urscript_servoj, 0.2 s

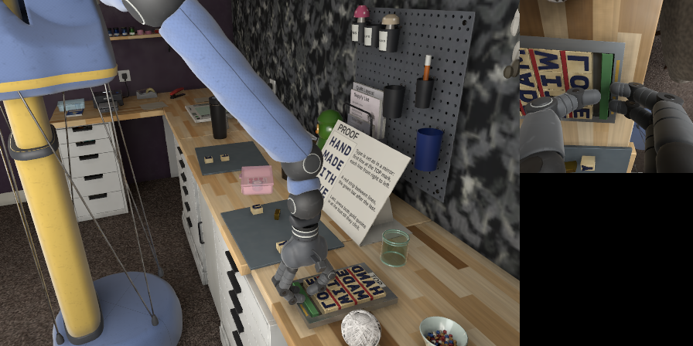R joints 63 82 -119 73 -34 11 -84, 399 -915 772, 0 2 -100, -99 15 0, 12, tips 0 -20 160, 15 14 160, -15 15 160. Torso joints 933. Base. Camera -36 -1573 1460, 41 82 -41, 89 -46 -4
servoj([1.1010, 1.4329, -2.0812, 1.2748, -0.5992, 0.1962, -1.4593])
rq_move(234)
set_thumb([0.000, -0.020, 0.160])
set_index([0.015, 0.014, 0.160])
set_middle([-0.015, 0.015, 0.160])
set_torso([0.933])
set_base([0.000, 0.000, 0.0000])

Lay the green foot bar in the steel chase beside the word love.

rq_move(226)
set_thumb([0.000, -0.020, 0.159])
set_index([0.015, 0.018, 0.160])
set_middle([-0.015, 0.018, 0.160])
set_base([0.000, 0.000, -0.0001])
